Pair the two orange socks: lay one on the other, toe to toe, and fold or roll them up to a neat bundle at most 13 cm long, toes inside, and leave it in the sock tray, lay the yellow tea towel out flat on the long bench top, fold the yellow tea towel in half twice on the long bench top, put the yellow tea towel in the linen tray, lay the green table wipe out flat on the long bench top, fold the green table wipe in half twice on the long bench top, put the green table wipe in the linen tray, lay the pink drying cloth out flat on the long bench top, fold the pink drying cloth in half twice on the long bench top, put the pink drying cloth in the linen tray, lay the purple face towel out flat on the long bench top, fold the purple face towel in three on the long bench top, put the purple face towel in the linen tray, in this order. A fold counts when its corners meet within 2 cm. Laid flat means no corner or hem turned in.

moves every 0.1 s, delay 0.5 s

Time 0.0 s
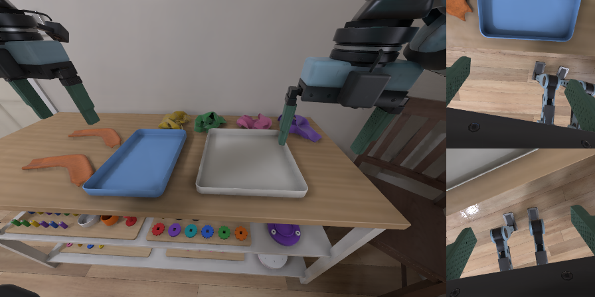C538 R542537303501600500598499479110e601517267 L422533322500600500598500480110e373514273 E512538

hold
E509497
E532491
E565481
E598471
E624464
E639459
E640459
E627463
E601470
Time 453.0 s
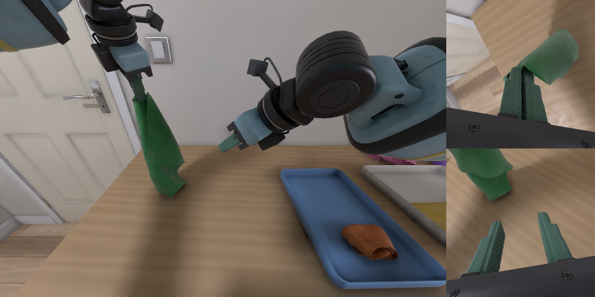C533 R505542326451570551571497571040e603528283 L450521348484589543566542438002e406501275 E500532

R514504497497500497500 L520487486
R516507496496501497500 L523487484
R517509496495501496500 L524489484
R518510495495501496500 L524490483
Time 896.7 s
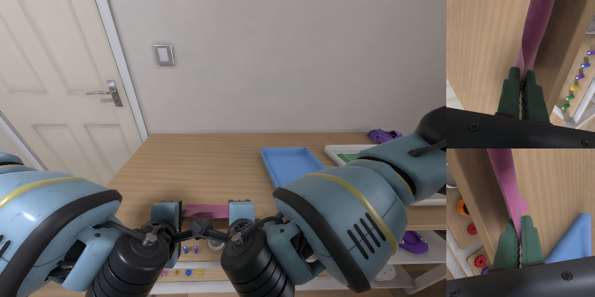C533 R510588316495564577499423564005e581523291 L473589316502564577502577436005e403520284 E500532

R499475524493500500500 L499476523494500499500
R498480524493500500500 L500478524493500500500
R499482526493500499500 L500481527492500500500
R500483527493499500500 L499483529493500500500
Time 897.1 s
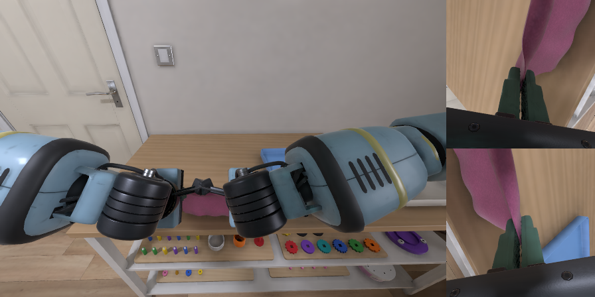C533 R509575326495574567499433574005e586517287 L473575326502574567502567426004e398516279 E500532

R501485528493500500500e492498501 L499486530493500500500
R501488530494500500500 L500488531494500500500
R500490531494500500500 L499491532494500500500
R499493530494500500500 L499493531494500500500e518501509
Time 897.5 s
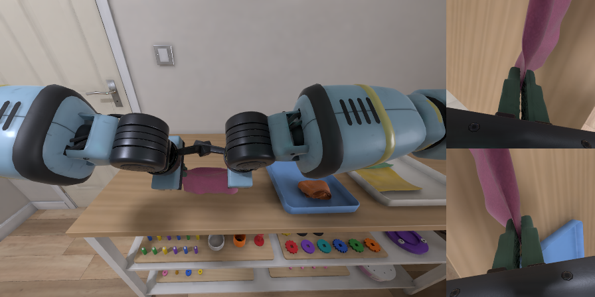C533 R509566337496581558499441581004e585514287 L473566337502581558502558419004e399513279 E500532

R499496524496500500500 L499496524496500500500
R500498516498500500500 L500497516498500500500
R500498507 L500498507
hold
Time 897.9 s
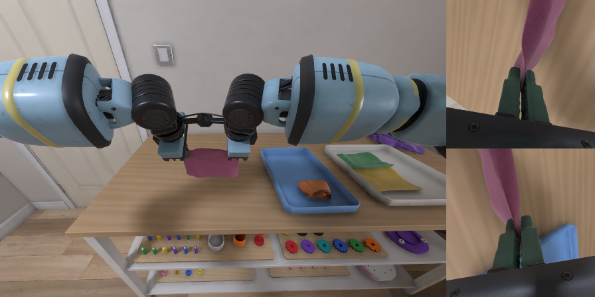C533 R509561348495586551498449586004e580515288 L473561349502586551502551414004e405513282 E500532

hold
hold
hold
L500501500499500500500
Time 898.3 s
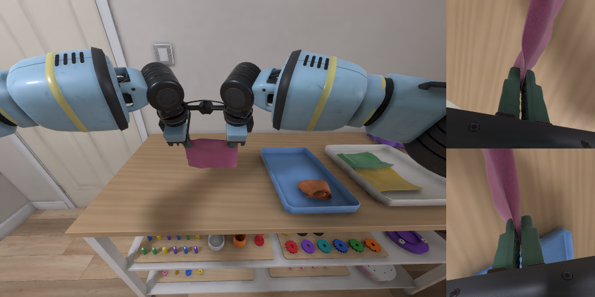C533 R509560356495588547498453588004e575516289 L473560356503588547502547412004e409514284 E500532

hold
L500500500
hold
hold
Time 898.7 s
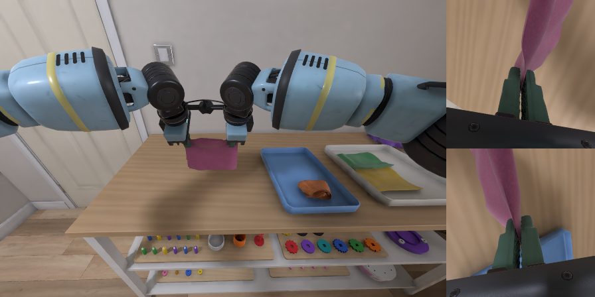C533 R509560356495588547498453588004e576516290 L473560356503588548502548412004e409514284 E500532

hold
hold
hold
hold
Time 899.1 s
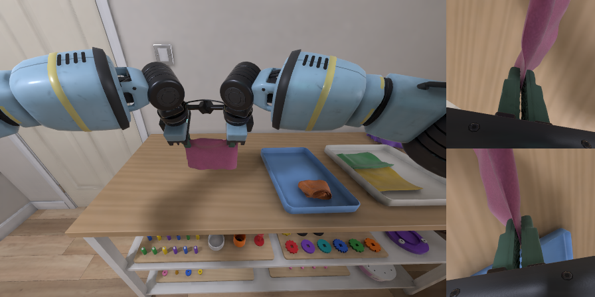C533 R509560356495588547498452588004e576516290 L473560356503588547502547412004e410514284 E500532

hold
hold
hold
hold
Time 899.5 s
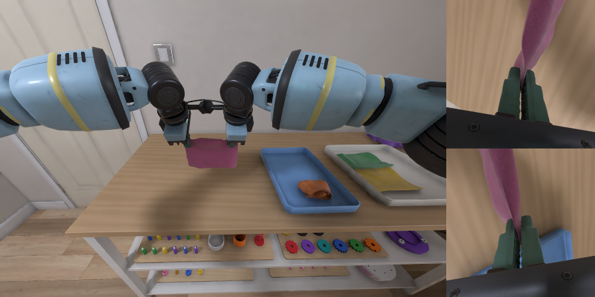C533 R509560356495588547498453588004e576516290 L473560356503588547502547412004e410514284 E500532

hold
hold
hold
B500499500
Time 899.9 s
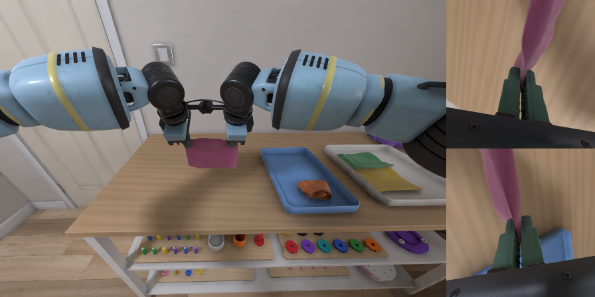C533 R509560356495588547498453588004e576516290 L473560356503588547502547412004e410514284 E500532

B501498500
B501495500
B502493500
B502491500
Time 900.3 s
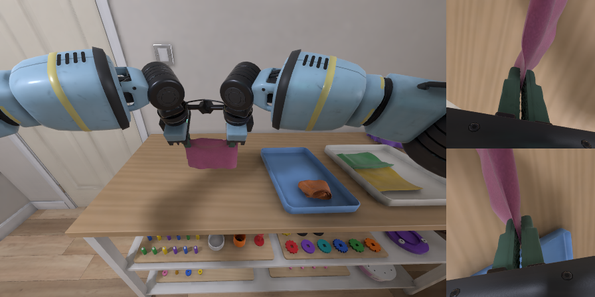C533 R509560356495588547498453588004e576516290 L473560356503588547502547412004e410514284 E500532

B503489500
B504487501
B504485501
B505483500
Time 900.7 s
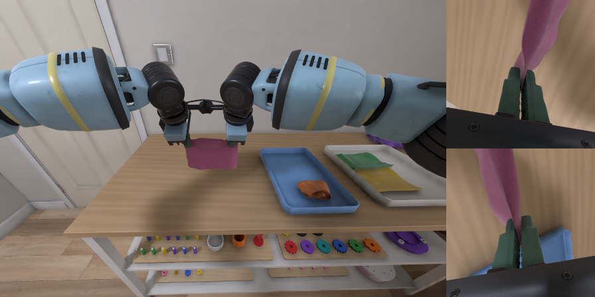C533 R509560356495588547498453588004e576516290 L473560356503588547502547412004e410514284 E500532

R501500500 B505481500
B506479500
B506478501
B507476501
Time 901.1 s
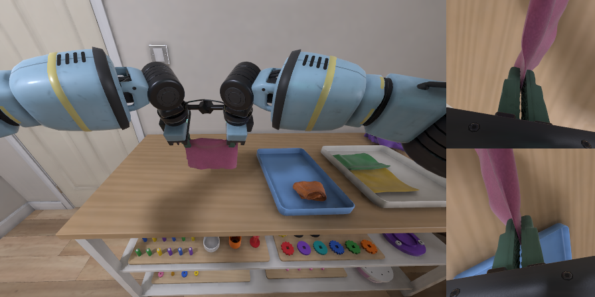C533 R509560356495588547498453588004e575516289 L473560356503588547502547412004e409514284 E500532

B507474501
B508472500
B508471500
B508470501
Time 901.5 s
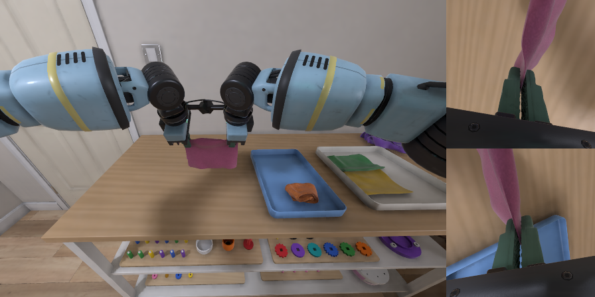C533 R509560356495588547498453588004e576516290 L473560356503588547502547412004e410514284 E500532

B509468501
B509467501
B510466501
B510465501
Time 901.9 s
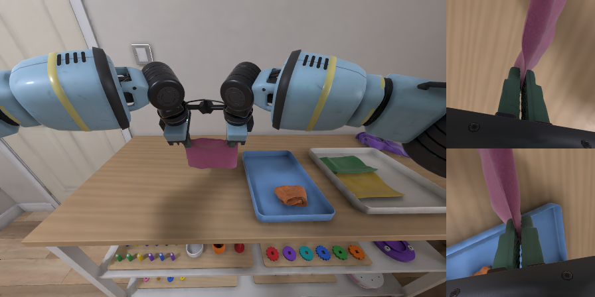C533 R509560356495588547498453588004e576516290 L473560356503588547502547412004e410514284 E500532

B510463501
B510462500
B511462500
B511462501
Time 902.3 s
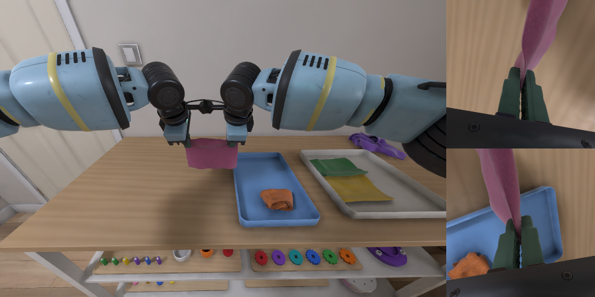C533 R509560356495588547498453588004e576516290 L473560356503588547502547412004e409514284 E500532

B511461501
B511460501
B511459501
B511459501
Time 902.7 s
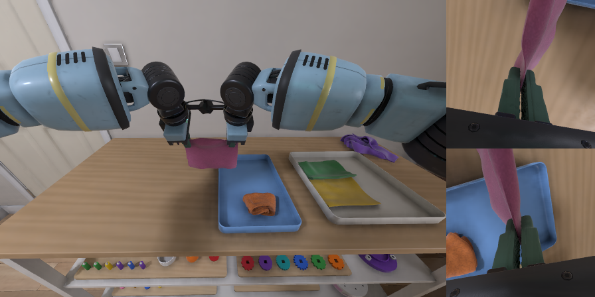C533 R509560356495588547499452588004e575516290 L473560356503588547502547412004e409514284 E500532

B511459501
B511459501
B512460501
B512460501
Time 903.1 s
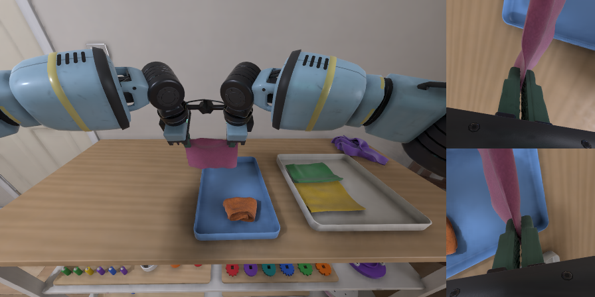C533 R509560356495588547498453588004e573516289 L473560356503588547502547412004e407514284 E500532

B511460501
B511460501
B511460501
B511461501
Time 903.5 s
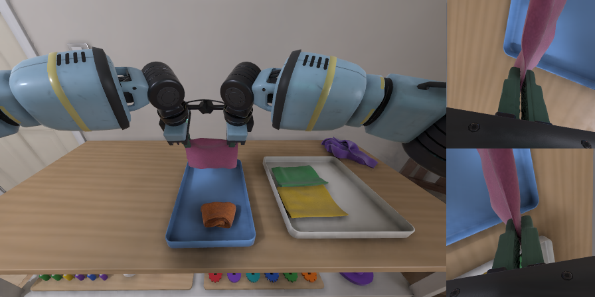C533 R509560356495588547499452588004e575516290 L473560356503588547502547412004e409514284 E500532

B510462501
B510463500
B510464500
B510465501
